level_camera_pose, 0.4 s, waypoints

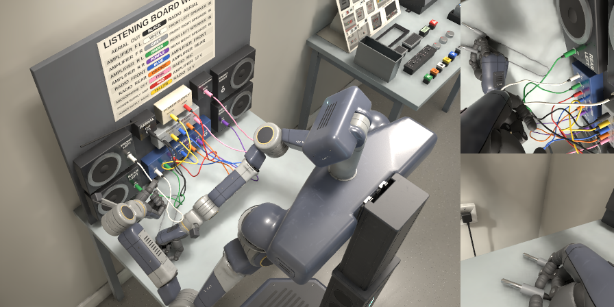R -184 1573 776, -11 86 -50, -99 -9 6, 1, tips 18 35 105, 19 57 107, 7 43 65, -10 41 58, -21 40 52. L -191 1284 877, 47 5 88, 7 -100 2, 13, tips 17 -27 106, 17 -67 108, 6 -44 74, -10 -40 66, -22 -39 60. Base. Camera 1571, 2 79 62, 100 -2 0
R454893444489586450401491506001t500500500i500500500m500500500r500500500l500500500 L452821469547505588507400502013t500500500i500500500m500500500r500500500l500500500 B500500500

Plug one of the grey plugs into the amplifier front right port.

R463888442489586450401491506000t501505497i502493496m500501498r500501498 Lt501500500m500500499
